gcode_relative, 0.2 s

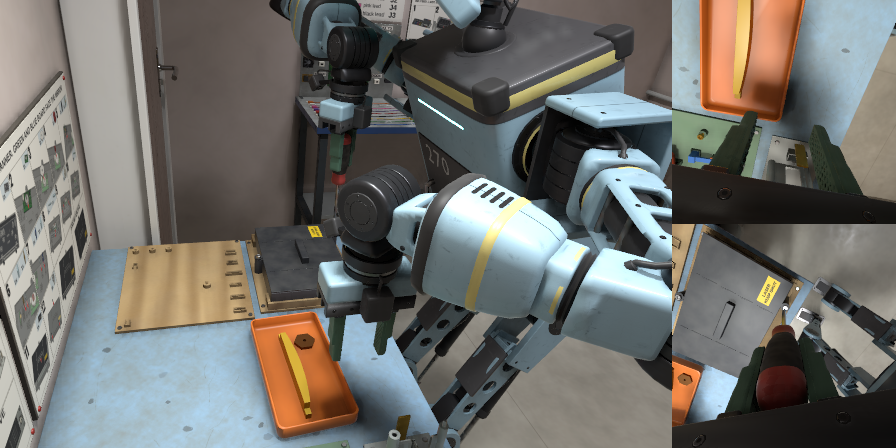R 302 -77 1048, 0 2 -100, -76 -65 -1, 29. L 394 317 958, 0 -1 -100, -100 2 0, 50. Base. Camera 599 758 1399, -30 -82 -48, -95 29 9

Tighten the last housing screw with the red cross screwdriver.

T1 G91 G1 X-0.3 Y-0.8 Z0.2 A-0.1 B0.0 C25.4 S0.0
